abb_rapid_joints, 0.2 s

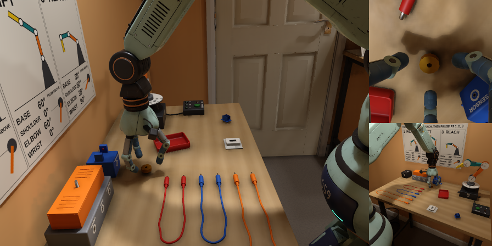R joints 12 36 96 2 40 -13, 500 -111 35, 0 0 -100, 100 -1 0, 59, tips 0 -38 147, 32 19 147, -33 19 147. Torso joints 265. Base. Camera 371 509 433, 3 -90 -43, -100 0 -6
MoveAbsJ [11.9,36.5,95.6,2.5,39.7,-12.9], vmax, fine, tool0;
g_MoveTo 59.2;
Set_thumb [0.0,-37.7,146.6];
Set_index [32.2,18.7,146.7];
Set_middle [-32.8,19.0,146.9];
Set_torso [264.8];
Set_base [0.0,0.0,0.0];

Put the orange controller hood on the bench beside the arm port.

MoveAbsJ [11.9,35.2,95.9,2.6,40.5,-13.0], vmax, fine, tool0;
g_MoveTo 61.9;
Set_thumb [0.0,-40.7,146.5];
Set_index [34.9,20.4,146.7];
Set_middle [-35.5,20.5,146.9];
Set_base [0.0,-0.2,0.0];
